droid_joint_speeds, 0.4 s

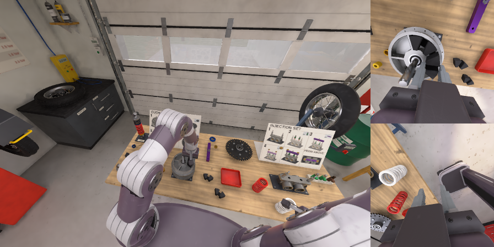R joints 60 14 32 121 0 13 47, 197 -421 180, 0 1 -100, -96 29 0, 40. L joints -17 33 29 92 0 26 17, 436 73 149, 0 0 -100, 1 -100 0, 34. Torso joints 780. Base. Camera 22 15 880, 71 15 -69, 21 -98 0

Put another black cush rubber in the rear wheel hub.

[0.00, 0.00, 0.00, 0.00, 0.00, 0.00, 0.00, 0.57, 0.00, 0.11, 0.03, -0.06, 0.01, -0.08, -0.02, 0.78, 0.000, 0.000, 0.000, 0.000]
